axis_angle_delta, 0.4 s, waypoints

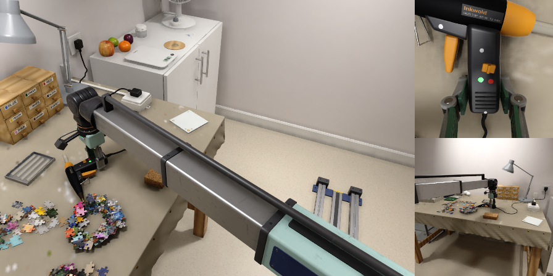R 932 -347 19, 0 0 -100, 92 -40 0, 39. Camera 356 267 764, 24 -74 -63, -93 -36 6

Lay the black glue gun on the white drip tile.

position: 0.0 0.0 3.9; rotation: 0.98 0.15 -0.13 0.1; gripper: 2.0
